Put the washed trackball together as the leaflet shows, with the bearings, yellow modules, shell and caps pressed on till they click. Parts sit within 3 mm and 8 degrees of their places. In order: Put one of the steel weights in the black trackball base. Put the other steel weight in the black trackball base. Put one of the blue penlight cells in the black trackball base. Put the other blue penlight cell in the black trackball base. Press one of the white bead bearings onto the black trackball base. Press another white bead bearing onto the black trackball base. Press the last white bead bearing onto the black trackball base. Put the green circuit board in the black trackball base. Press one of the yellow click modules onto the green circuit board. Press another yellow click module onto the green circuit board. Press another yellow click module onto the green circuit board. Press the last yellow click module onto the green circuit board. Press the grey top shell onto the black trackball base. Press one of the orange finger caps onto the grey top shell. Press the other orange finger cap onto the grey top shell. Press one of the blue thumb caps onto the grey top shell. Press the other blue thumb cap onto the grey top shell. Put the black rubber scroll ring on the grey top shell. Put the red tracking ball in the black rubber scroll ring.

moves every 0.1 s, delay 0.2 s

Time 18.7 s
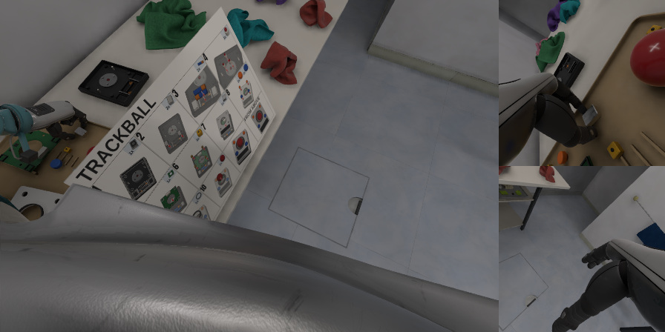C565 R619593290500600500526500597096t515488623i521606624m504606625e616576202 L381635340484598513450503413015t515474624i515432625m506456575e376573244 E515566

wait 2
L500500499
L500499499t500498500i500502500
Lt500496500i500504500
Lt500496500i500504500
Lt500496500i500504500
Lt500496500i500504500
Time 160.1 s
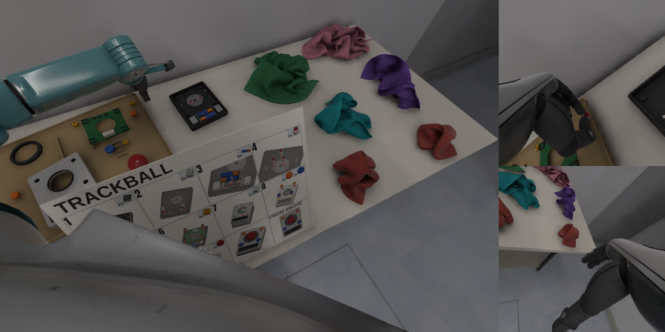C559 R623595278500600500534500594096t515488623i521606624m504606625e612578190 L420623384504600507550504414001t518466607i519444608m507456565e387561301 E520560

L499498500505509489500
L499499501
hold
hold
hold
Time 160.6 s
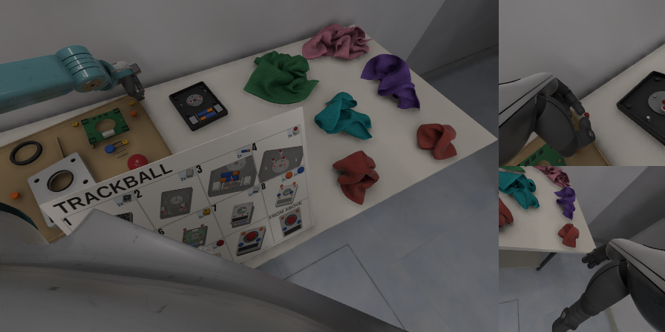C559 R623595278500600500534500594096t515488623i521606624m504606625e612578190 L421622384524596513536504407001t518466607i519445608m507456565e380555295 E520560

hold
Le501507497
Le502514495
L500501499e502517493
Le503519493
Le505521492
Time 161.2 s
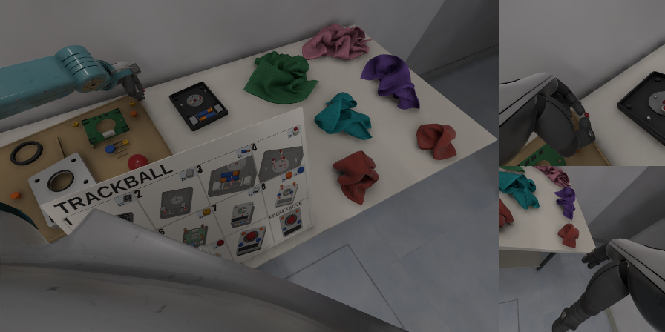C559 R623595278500600500534500594096t515488623i521606624m504606625e612578190 L421622384524596513536504407001t518466607i519444608m507456565e381560293 E520560

Le507522492
Le509524492
L501501500e511527492
Le511524493
L500501500
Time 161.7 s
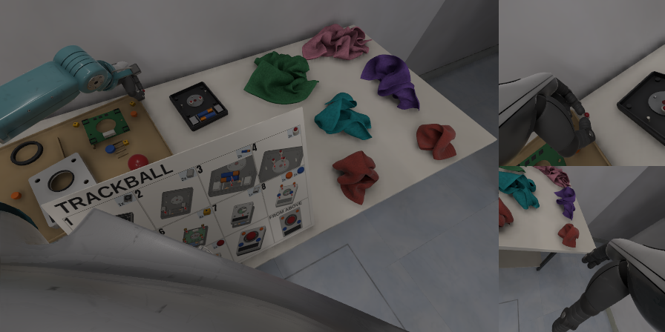C559 R623595278500600500534500594096t515488623i521606624m504606625e612578190 L421622384524596513536504407001t518466607i519444608m507456565e385572289 E520560

hold
hold
hold
L500500498500503499500
L500500494500507497500
L500500485501514494500
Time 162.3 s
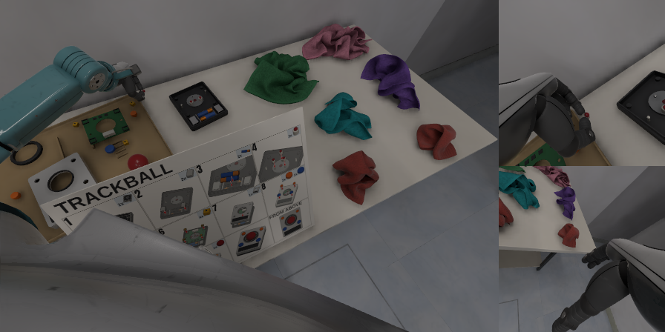C559 R623595278500600500534500594096t515488623i521606624m504606625e612578190 L421622384524596513536504407001t518466607i519444608m507456565e386575288 E520560

L501501476503521489500
L501505468503522485500e476474476
L501508464501519483500e485489473
L501514462501514482500e496513466
L501522460501508481500e507533459
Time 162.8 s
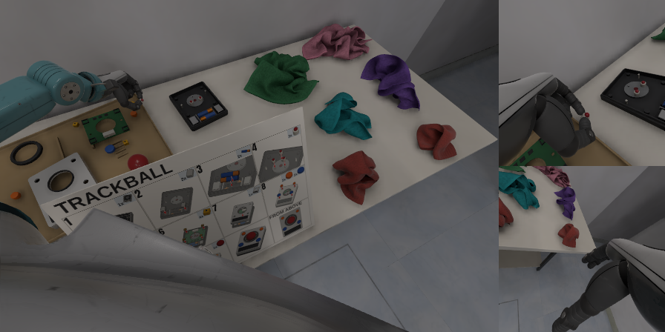C559 R623595278500600500534500594096t515488623i521606624m504606625e612578190 L422624371543590506507503400001t518466607i519444608m507456565e376565277 E520560

L501527463500503483500
L501526473500501488500
L501521484500501493500
L501512493
L501505498
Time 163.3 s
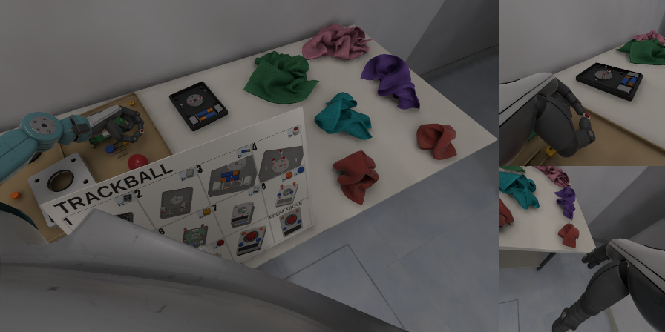C559 R623595278500600500534500594096t515488623i521606624m504606625e612578190 L423634354566575501497504400001t518466607i519444608m507456565e382581261 E520560

L500502499499500500500
L500501500
hold
hold
L500501500
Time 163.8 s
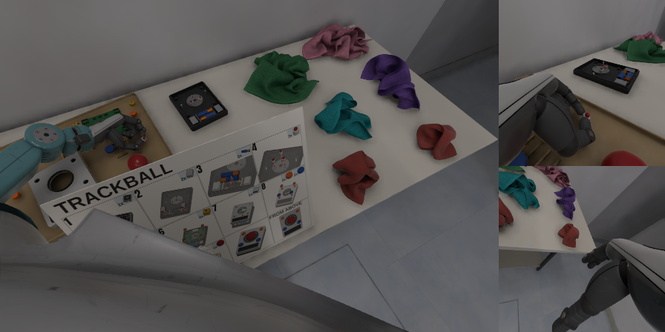C559 R623595278500600500534500594096t515488623i521606624m504606625e612578190 L424637353568574500497503400001t518466607i519444608m507456565e382582261 E520560

L500503501
L500505501
L500504500
L500504500
L500504500501500501500
L500505500
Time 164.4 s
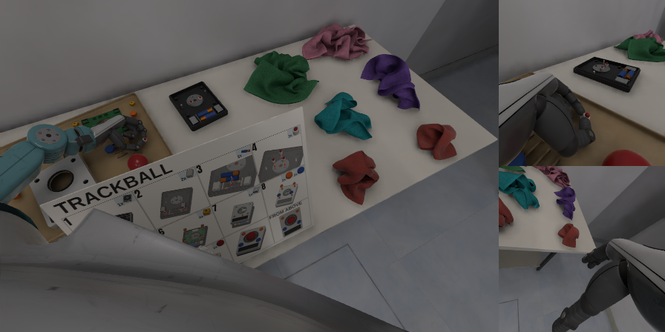C559 R623595278500600500534500594096t515488623i521606624m504606625e612578190 L423638353568574500497503400001t518466607i519444608m507456565e383583261 E520560

L500505499500500500500
L500504500
L500504500
L500504500
L500500500
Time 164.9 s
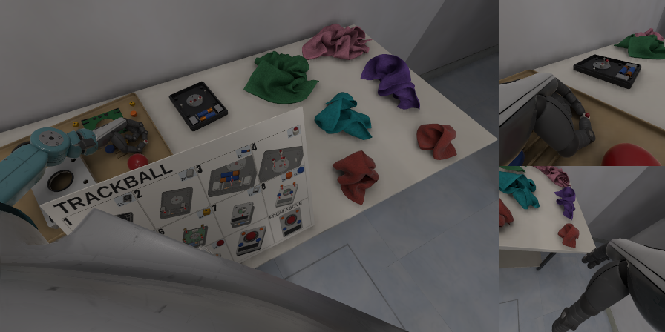C559 R623595278500600500534500594096t515488623i521606624m504606625e612578190 L423641353567574501497504400001t518466607i519444608m507456565e385584261 E520560

hold
hold
hold
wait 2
Li500503499m500499499
Lt500499499i500501499m500500499
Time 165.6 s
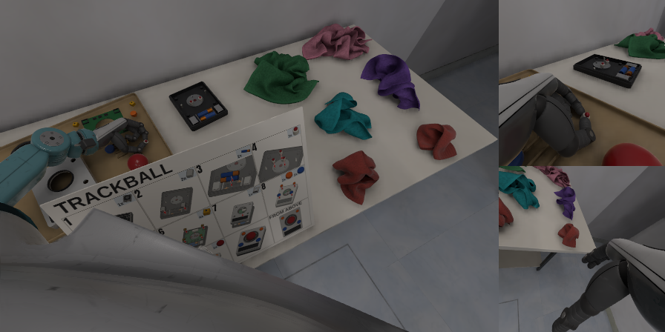C559 R623595278500600500534500594096t515488623i521606624m504606625e612578190 L423641353567574501497504400001t518466607i519444608m507456565e384584261 E520560

Lt500501500i500499500m500501500
Lt500502500m500501501
Lt500503501i500498500
Lt500503500i500497500
Lt500506500i499491500m500500504
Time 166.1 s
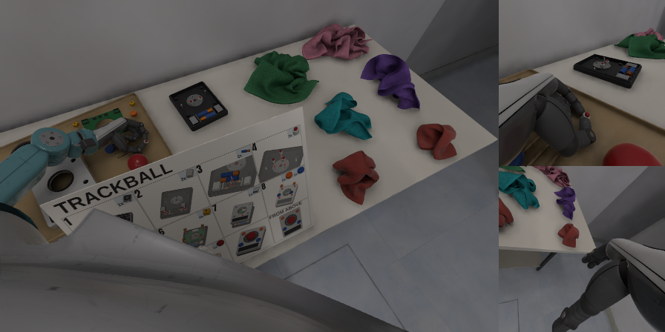C559 R623595278500600500534500594096t515488623i521606624m504606625e612578190 L423641353567574501497504400003t518468607i519443608m507457565e384584261 E520560

Lt500503500m500500506
Lt500501500m500500506
Lm500500505
hold
hold
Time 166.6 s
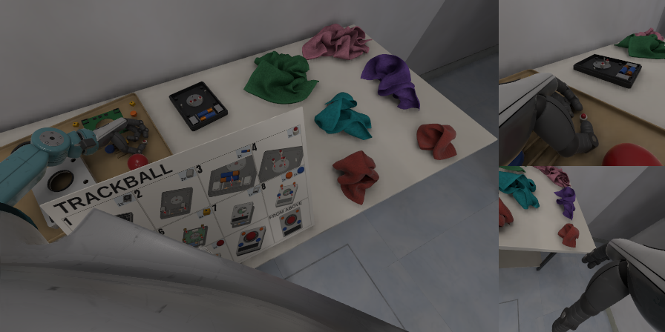C559 R623595278500600500534500594096t515488623i521606624m504606625e612578190 L423641353567574501497504400011t518472607i518434608m507457572e384584261 E520560

L500497500
L500494500500500502500
L500491500501502508500
L501490500501504515500i500501500
L501492500502506522500
L502496499504508526500
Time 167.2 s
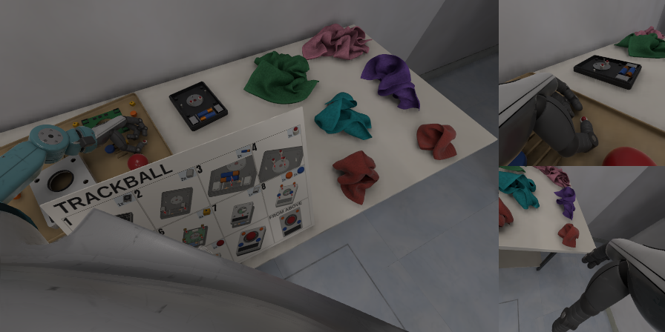C559 R623595278500600500534500594096t515488623i521606624m504606625e612578190 L423638353561579500495504400011t518472607i518434608m507457574e380578262 E520560

L503498499505509528500
L502498499507509530500
L501498500507507528500
L500499500506504520500
L499499501503503510500
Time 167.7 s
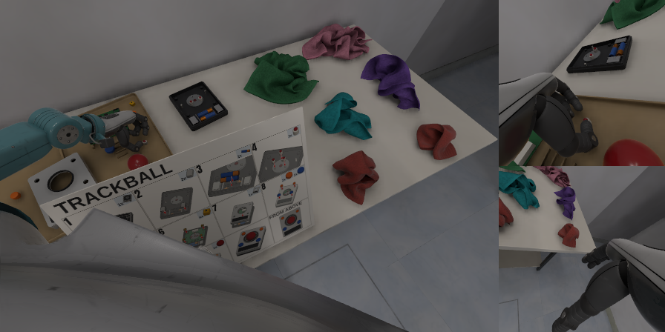C559 R623595278500600500534500594096t515488623i521606624m504606625e612578190 L423637352516599503477506403011t518472607i518435608m507457574e376571267 E520560

L499500500501501504500
hold
L501500500500500500500
L500500500
L500502500
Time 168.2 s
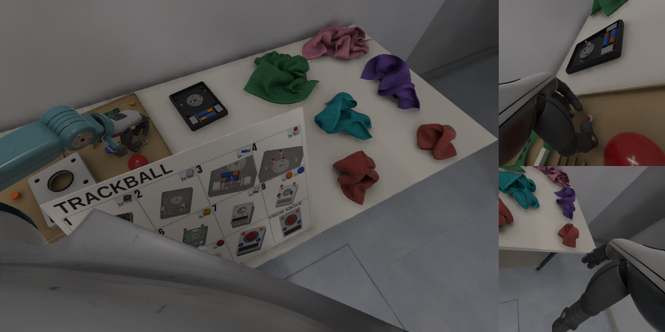C559 R623595278500600500534500594096t515488623i521606624m504606625e612578190 L422637353502600507473507404011t518472607i518435608m507457574e377573266 E520560

L500506500500501500500
L500508501
L500508501
L500506500
hold
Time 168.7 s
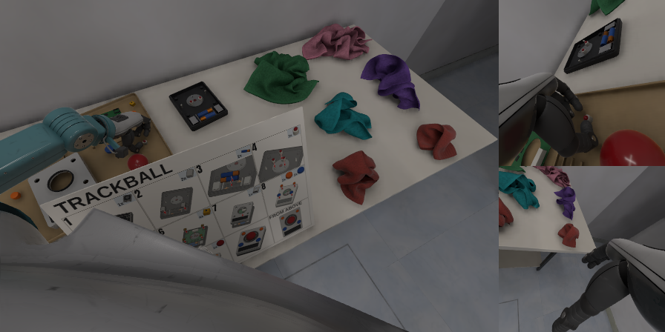C559 R623595278500600500534500594096t515488623i521606624m504606625e612578190 L422639353502600507472507404011t518472607i518435608m507457574e378574267 E520560

hold
L500500500t500499500i500501500
Lt500495500i501505500
hold
Li501505500
Lt500498500i500505500
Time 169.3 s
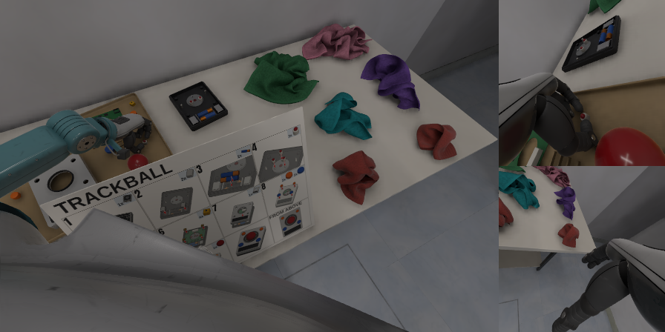C559 R623595278500600500534500594096t515488623i521606624m504606625e612578190 L422640353502600507472507404005t518468607i518439608m507457574e378575266 E520560

Lt500498500i500505500
Lt500498500i500505500
Lt500501499i500501499
Lt500498498i500503498m499500499
Lm500500498
Lt501496498i501503498m500500497
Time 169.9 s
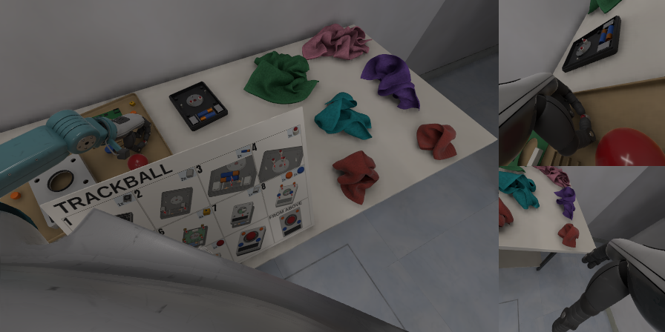C559 R623595278500600500534500594096t515488623i521606624m504606625e612578190 L422640353502600507472507404001t518467607i519444608m507457574e378575266 E520560

Li501504498m500500497
Lt500495498i501505498m500500497
Li501506498m500500497
L500497501t500494497i501506497m500500497
L500493501t500493497i501507497m500500497
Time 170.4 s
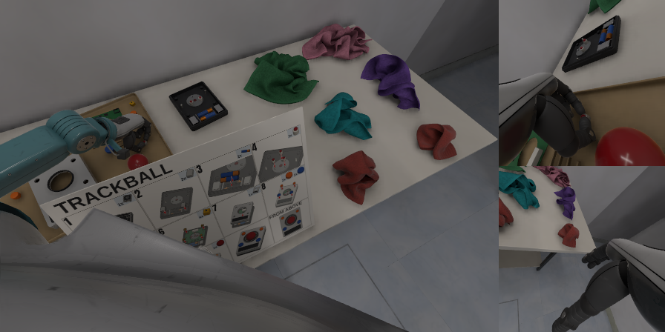C559 R623595278500600500534500594096t515488623i521606624m504606625e612578190 L422640353502600507472507404001t518466606i519444608m506457569e378575266 E520560

L504485506500503500500t501492496i501508496
L509477513500506500500t501491496m500499498
L516478524500511500500i502509495m500499498
L523486535500515500500
L526493544500518500500t501490495m500499498e523512543
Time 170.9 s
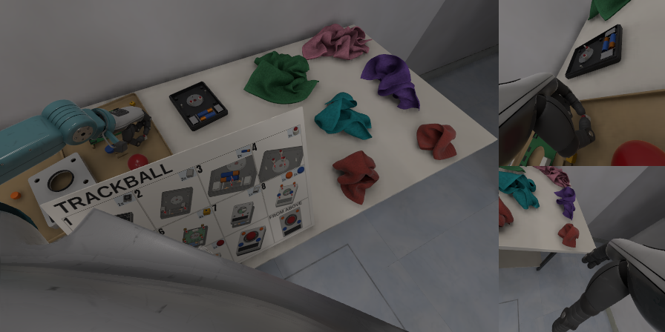C559 R623595278500600500534500594096t515488623i521606624m504606625e612578190 L425633357502600507466507406001t518466607i519444608m507456566e377569274 E520560

L530497549500521500500e537525544
L535499551500523499500e546523548
L535498552501523499500e553514552
L532499548501521500500
L528500542501519500500
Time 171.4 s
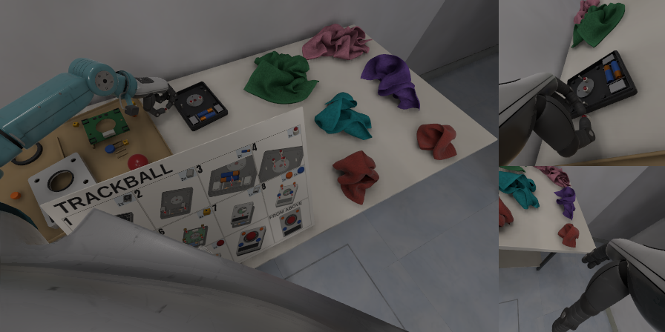C559 R623595278500600500534500594096t515488623i521606624m504606625e612578190 L440631381505600504435506424001t518466607i520445608m507455563e397577300 E520560

L521503531501514500500
L513507520501509500500
L505508511501504501500
L502506504
L500504501
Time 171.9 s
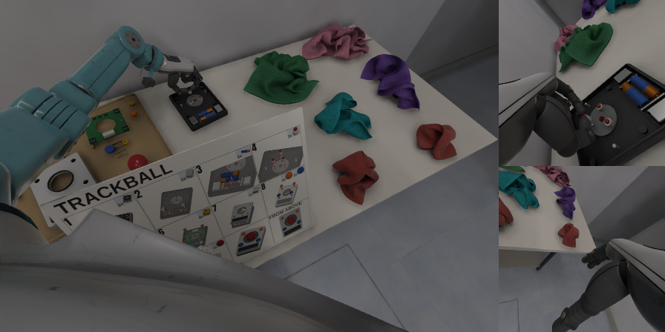C559 R623595278500600500534500594096t515488623i521606624m504606625e612578190 L452633398507600503417507444001t518466607i520445608m507455563e420574317 E520560

hold
hold
hold
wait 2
L498500499 B501500500
L497500497 B504498500
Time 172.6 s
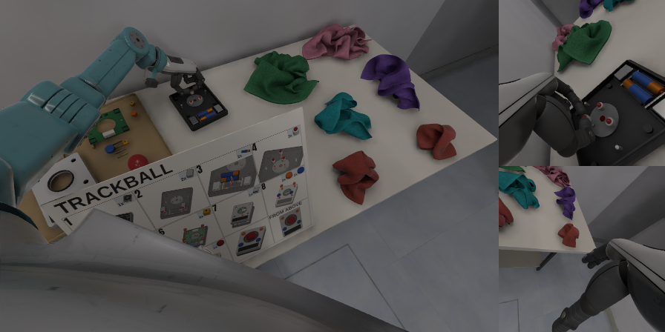C559 R623595278500600500534500594096t515488623i521606624m504606625e612578190 L452634399506600504417507444001t518466607i520445608m507455563e420574317 E520560

L495500495 B507497500
L494500493 B509496500
L492500491 B511495500
L491500491 B512495500
L491500491 B511495500
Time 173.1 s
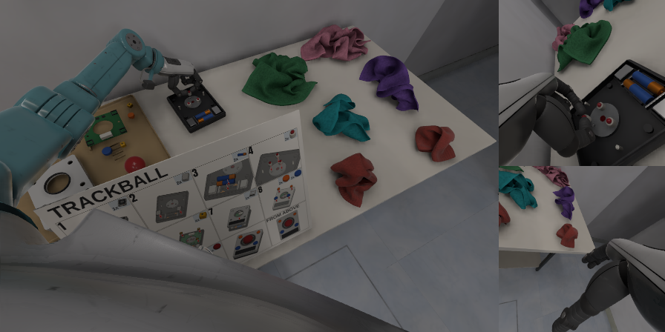C559 R623595278500600500534500594096t515488623i521606624m504606625e612578190 L450634396505600504417507444001t518466607i520445608m507455563e416576314 E520560

L492500492 B510496500
L493500493 B508497500
L496500495t502490495i501509494m500500499 B506497500
L498500497
hold
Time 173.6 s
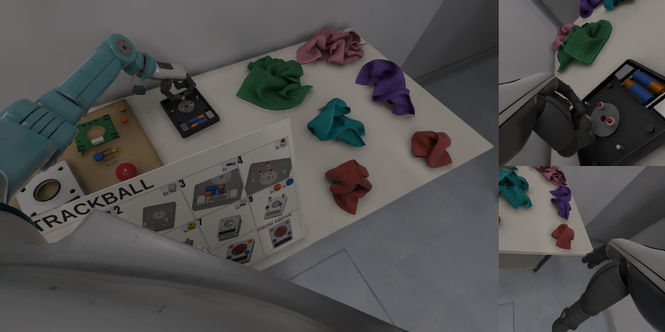C559 R623595278500600500534500594096t515488623i521606624m504606625e612578190 L446634392505600504417507444001t518466607i520445608m507455563e410577310 E520560

hold
hold
hold
hold
hold
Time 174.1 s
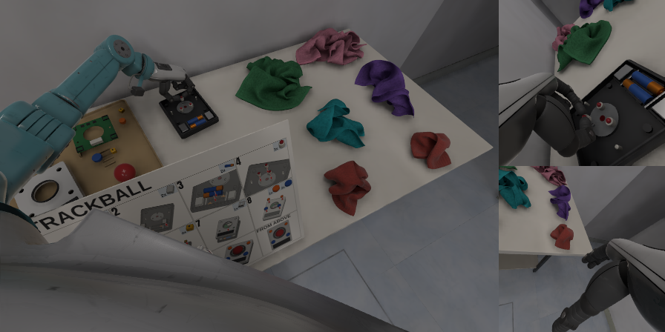C559 R623595278500600500534500594096t515488623i521606624m504606625e612578190 L445634391506600504417507444001t518466607i520445608m507455562e409577310 E520560

hold
L499501501499500499500
L497503501497500498500
L497504501497500499500
L499505500
L500504500
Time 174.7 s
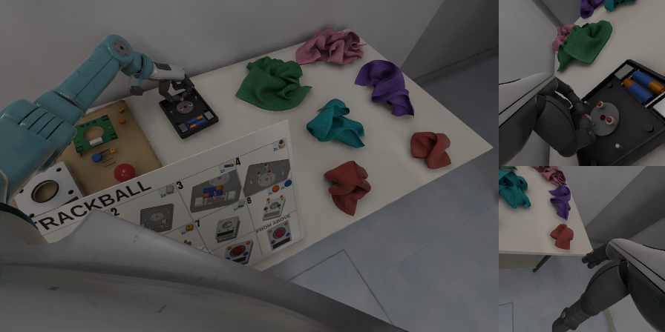C559 R623595278500600500534500594096t515488623i521606624m504606625e612578190 L445635392507600501417507444001t518466607i520445608m507455562e411577311 E520560

L500504500
L500504500
L500504500
L500505500
L500505500
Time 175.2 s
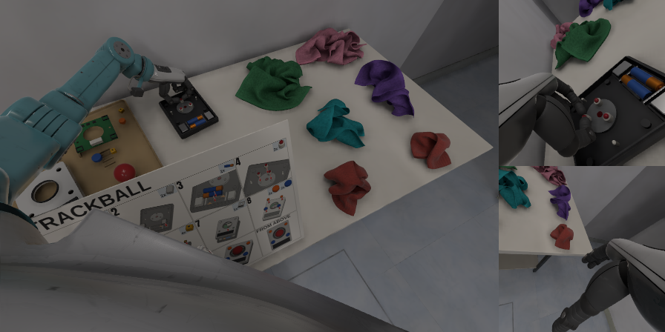C559 R623595278500600500534500594096t515488623i521606624m504606625e612578190 L445637392507600501417506444001t518466607i520445608m507455562e412577312 E520560

L500504500
L500505500
hold
L500500500
hold
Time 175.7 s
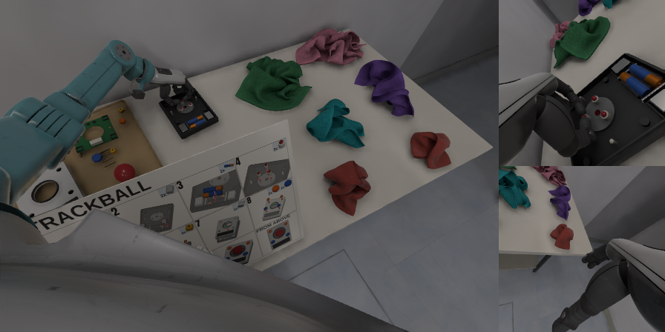C559 R623595278500600500534500594096t515488623i521606624m504606625e612578190 L445638392507600501417507444001t518466607i520444608m507455562e413577312 E520560

hold
hold
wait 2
Lt502492497i501508496
Lt501497499i500503499
Lt500501500i500499500
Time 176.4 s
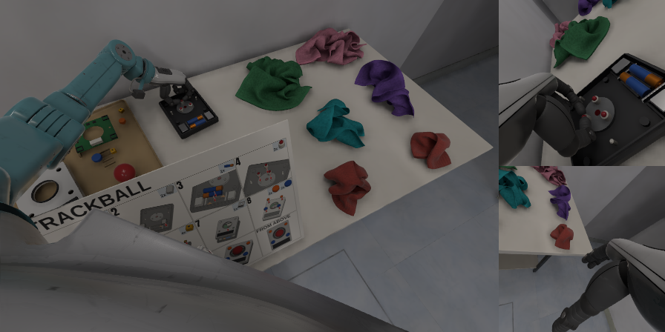C559 R623595278500600500534500594096t515488623i521606624m504606625e612578190 L445638392507600501417506444001t518466607i520445608m507455562e413577312 E520560

L500501499t500502500
Lt500503500i500497499
Lt500503500i500497500
Lt499505501i499494500m500500501
Lt499504500i498493500m500501505
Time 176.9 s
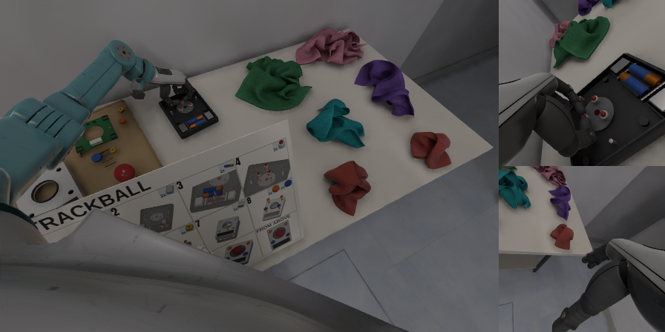C559 R623595278500600500534500594096t515488623i521606624m504606625e612578190 L445638392507600501417506444004t519468607i520443608m507455562e413577312 E520560

Lt499502500m500502507
Lm500502508
Li499499500m500500506
Lm500499504
Lm500499503
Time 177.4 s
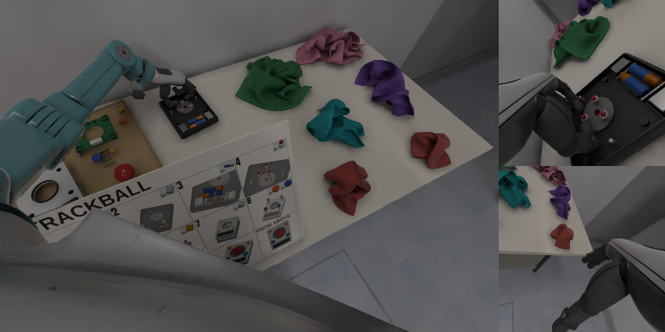C559 R623595278500600500534500594096t515488623i521606624m504606625e612578190 L444638392507600501417506444011t518472607i518435608m507457571e413577312 E520560

hold
hold
L500495500
L499489499500498500500
L494477497500493500500
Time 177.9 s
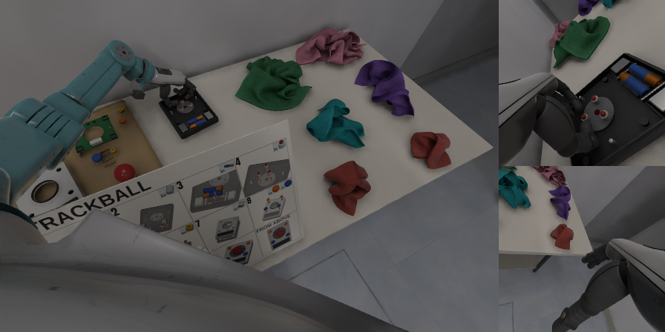C559 R623595278500600500534500594096t515488623i521606624m504606625e612578190 L445638392507600501417506444011t518472607i517435608m507456574e412577311 E520560

L490465494501486501500t500502500i500497500
L484459489502476502500t499508501i499492500
L480458484503467502500t498509500i499489499
L478460481503462502500t498508500e465492469
L477465480502458502500t499504499e479499475
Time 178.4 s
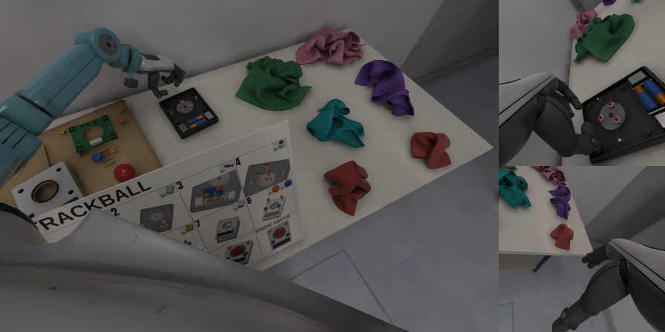C559 R623595278500600500534500594096t515488623i521606624m504606625e612578190 L438620387502600506441506420021t517478607i517428608m507456574e394573300 E520560

L475478481502455503500
L474490481502454504500
L473497481501454505500t500501500
L473500481499454505500
L474501481498454505500e517511511
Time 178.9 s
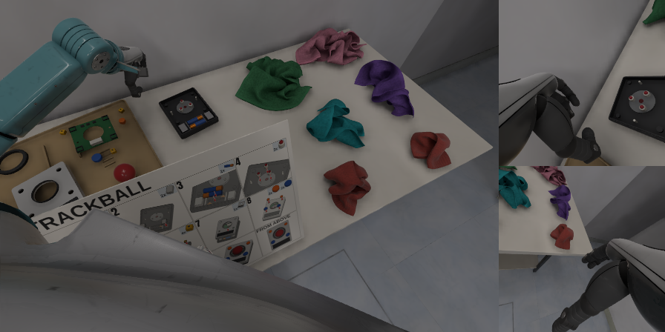C559 R623595278500600500534500594096t515488623i521606624m504606625e612578190 L423609377490599508517509402027t516482607i516423607m507456574e388576291 E520560

L475502482497455505500e519509515
L479501485497463504500
L485501488497473503500
L489501492497478502500e505492513
L490501493497480502500e487463521
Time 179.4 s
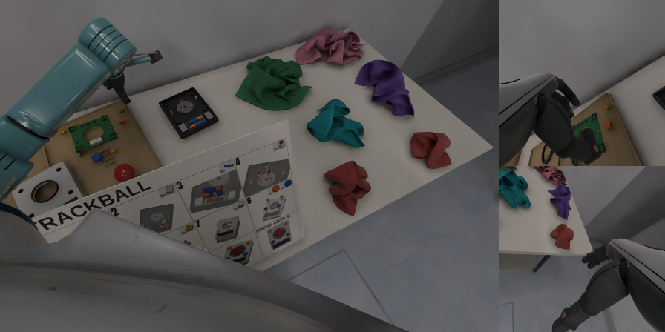C559 R623595278500600500534500594096t515488623i521606624m504606625e612578190 L411609368482598495576511436028t516483607i516423607m507456574e396580296 E520560

L487502492497478502500e480446524
L482506489497475502500e487449521
L481507488497473501500e496460518
L481509488497472501500e502472515
L477519486496465501500e508487513
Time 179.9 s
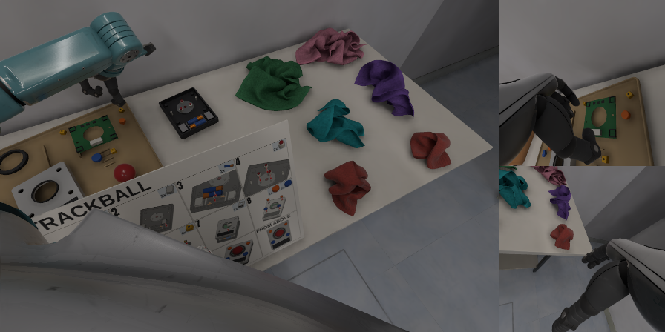C559 R623595278500600500534500594096t515488623i521606624m504606625e612578190 L403612363484597483596512473028t516483607i516423607m507456574e391559307 E520560

L473530483495459501500e513500512
L473537483495460500500e516510510
L477538485496464500500
L483534488497473500500
L488528492498483500500
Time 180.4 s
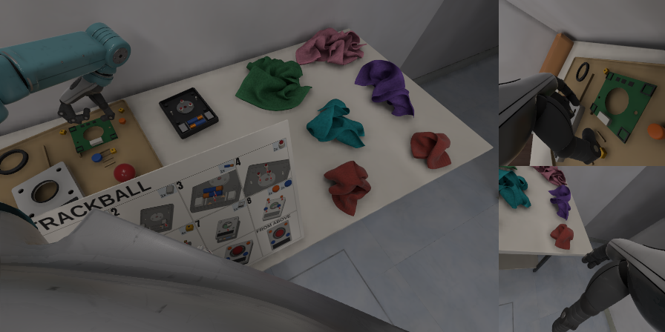C559 R623595278500600500534500594096t515488623i521606624m504606625e612578190 L391627354500595469591513539028t516483607i516423607m507456574e398559313 E520560

L493518496499492500500
L498510499
L500503500501500500500
L500501500
hold
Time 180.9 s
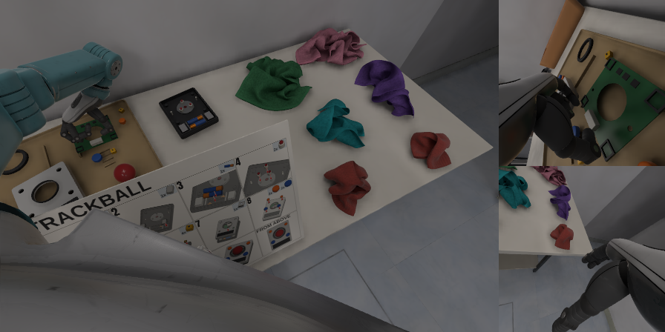C559 R623595278500600500534500594096t515488623i521606624m504606625e612578190 L388636352505595468584513553028t516483607i516423607m507456574e404564315 E520560

L500500500
L500501500
L500505499
L500508499
L500509500
L500507500
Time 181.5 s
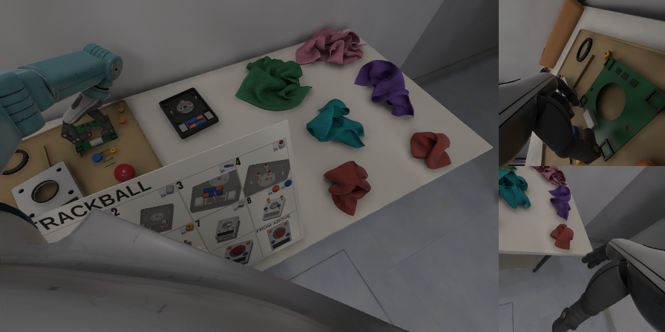C559 R623595278500600500534500594096t515488623i521606624m504606625e612578190 L388637352505595468584513553028t516483607i516423607m507456574e405565315 E520560

L500504500
hold
hold
Lt501496500i500503501
Lt501495500i500505501
hold
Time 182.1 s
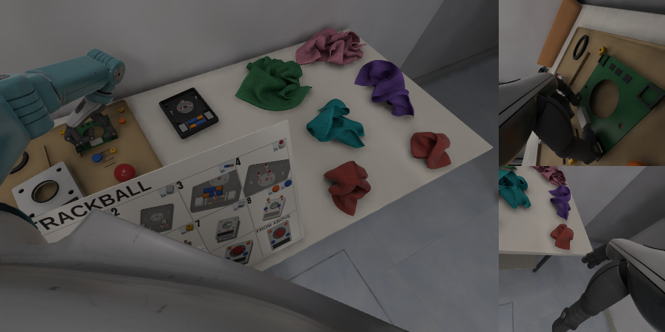C559 R623595278500600500534500594096t515488623i521606624m504606625e612578190 L388640352505595468584513553028t516483607i516423607m507456574e406566315 E520560

Lt500497500i500505500
Li501505500
Li501505500
Lt500504500i501505500
Lt500501499i500501499
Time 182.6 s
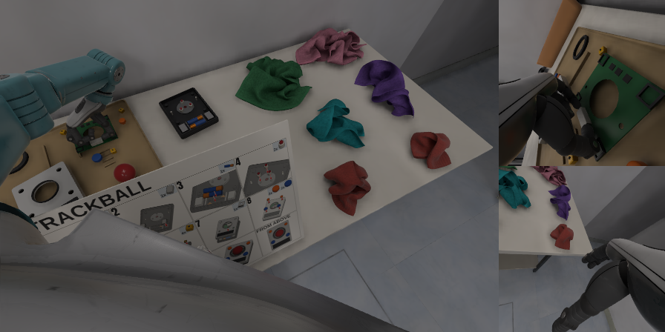C559 R623595278500600500534500594096t515488623i521606624m504606625e612578190 L388640352505595468584513553018t517477607i517431608m507456574e406566315 E520560

Lt501493498i501505497m500500498
Lt501486496i502510494m500500497
Lt501484495i502513493m500500497
Lm500500497
Lt502484494i503516493m500500497
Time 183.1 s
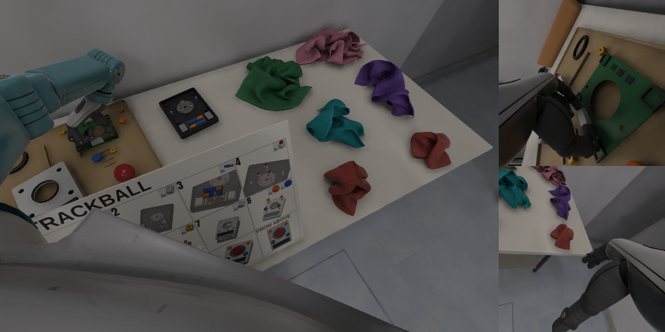C559 R623595278500600500534500594096t515488623i521606624m504606625e612578190 L388640352505595468584513553017t517476606i518434607m507456572e406566315 E520560

Lm500500497
Lt501485494m500500497
L500500500m500500497
L500497500499500500500
L500492500m500500497
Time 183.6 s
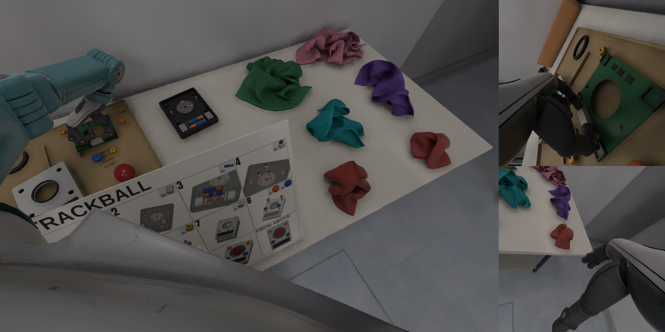C559 R623595278500600500534500594096t515488623i521606624m504606625e612578190 L388640352505595468584513553016t517476607i519433608m507456567e406566315 E520560

L501483501500501500500
L502475502500503500500
L505475505500509500500m500499498
L510480508501516500500
L515489512501523500500
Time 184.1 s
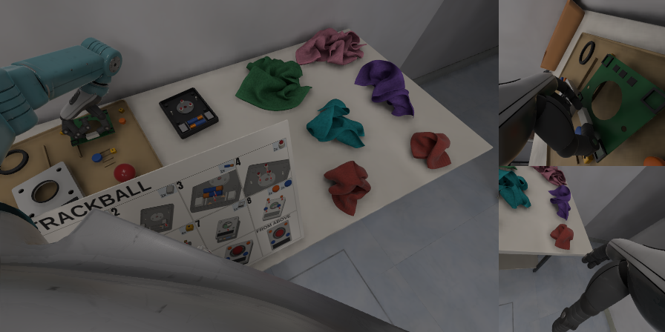C559 R623595278500600500534500594096t515488623i521606624m504606625e612578190 L389630353503595468587513547016t517476607i519433608m507456564e401562314 E520560

L518496514501529499500
L521500516500532499500e497493500
L521500516501533499500e496494500
L521500516501534499500e495496498
L521500516501534498500
